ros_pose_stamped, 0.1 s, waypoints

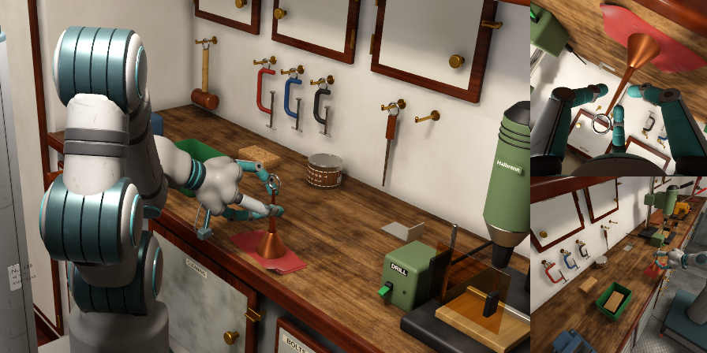R 179 -447 116, -24 -85 -47, 97 -25 -4, 39, tips 0 -32 178, 24 15 177, -24 14 178. Camera -757 428 758, 67 -62 -41, -66 -75 5
pose: {position: {x: 0.1791, y: -0.4470, z: 0.1160}, orientation: {x: 0.672, y: 0.534, z: -0.417, w: 0.298}}
gripper: {position: 0.0394}
thumb: {thumb_x: 0.0000, thumb_y: -0.0319, thumb_z: 0.1784}
index: {index_x: 0.0240, index_y: 0.0148, index_z: 0.1770}
middle: {middle_x: -0.0245, middle_y: 0.0143, middle_z: 0.1775}

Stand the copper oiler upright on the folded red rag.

pose: {position: {x: 0.1804, y: -0.4455, z: 0.1180}, orientation: {x: 0.673, y: 0.530, z: -0.421, w: 0.298}}
gripper: {position: 0.0513}
thumb: {thumb_x: 0.0000, thumb_y: -0.0362, thumb_z: 0.1787}
index: {index_x: 0.0303, index_y: 0.0180, index_z: 0.1780}
middle: {middle_x: -0.0310, middle_y: 0.0183, middle_z: 0.1781}
